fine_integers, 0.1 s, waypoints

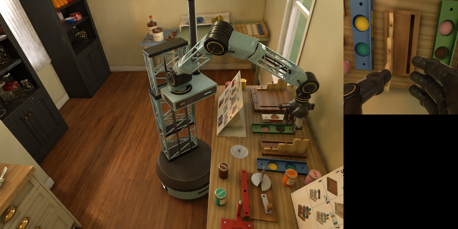R 704 340 200, -1 1 -100, -78 63 1, 33, tips 0 -29 176, 30 27 178, 0 27 178, -30 27 178. Base. Camera 1201 -566 1084, -71 29 -64, 47 87 -12
70393,33969,20023,13546,-28301,-207,3302,0,-2919,17551,3034,2739,17786,0,2714,17787,-3034,2742,17752,0,0,0

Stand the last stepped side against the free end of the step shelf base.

72916,31808,18036,13515,-28394,-82,3362,0,-2983,17544,3034,2725,17780,0,2696,17784,-3034,2673,17740,-52,0,-2
